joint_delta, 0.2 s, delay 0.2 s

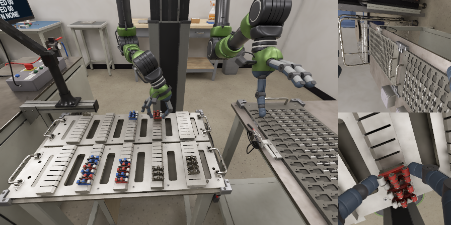R joints -19 -9 109 26 -80 122, 408 -79 60, 1 -13 -99, -25 -96 12, 59, tips 0 -27 145, 12 24 150, -12 74 147. L joints 0 14 113 0 -105 0, 671 221 303, 88 0 -47, -47 0 -88, 126, tips 0 75 145, 12 -74 147, -12 -74 147. Torso joints 694. Base. Camera 987 -71 512, -79 6 -61, 6 100 2

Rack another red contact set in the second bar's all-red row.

R498500492498507498486t500503500i500495499m500500500 Li500500500m500500500 B500500500
